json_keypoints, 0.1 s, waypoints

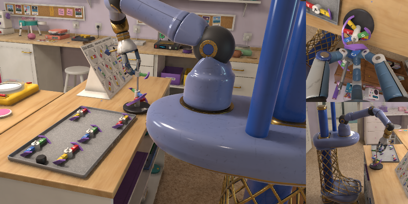R 395 -390 943, -33 7 -94, -24 -97 1, 6, tips 0 -22 146, 5 2 146, -5 2 146. Base. Camera 84 736 1270, 17 -91 -38, -98 -20 4
{"arm": {"points": [433.6, -398.7, 1056.1, 397.5, -377.6, 942.9, 391.5, -402.5, 943.1], "thumb": [0.0, -21.6, 145.6], "index": [4.9, 2.4, 145.6], "middle": [-4.9, 2.4, 145.8]}, "base": [0.0, 0.0, 0.000]}

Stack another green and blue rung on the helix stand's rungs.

{"arm": {"points": [434.3, -399.1, 994.1, 399.6, -371.0, 881.1, 390.4, -407.6, 881.1], "thumb": [0.0, 0.4, 134.0], "index": [-21.5, -12.4, 122.3], "middle": [21.6, -12.5, 121.6]}, "base": [-0.1, -0.2, 0.000]}
